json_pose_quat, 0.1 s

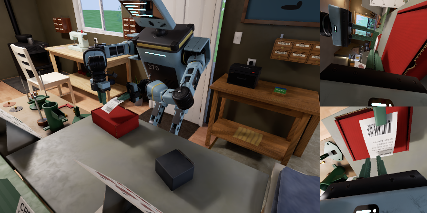R 580 -41 968, 0 0 -100, 9 100 0, 18. L 494 1 957, 99 -11 -11, -11 2 -99, 0. Base. Camera 1121 714 1424, -72 -50 -48, -58 82 2
{"right": {"position": [0.580, -0.041, 0.968], "rotation": [0.002, -0.043, -0.999, -0.001], "gripper": 0.018}, "left": {"position": [0.494, 0.001, 0.957], "rotation": [0.448, -0.496, 0.554, -0.496], "gripper": 0.000}, "base": [0.000, 0.000, 0.000]}

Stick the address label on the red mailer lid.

{"right": {"position": [0.580, -0.041, 0.967]}, "left": {"position": [0.489, -0.027, 0.945], "rotation": [0.447, -0.500, 0.551, -0.497], "gripper": 0.002}}
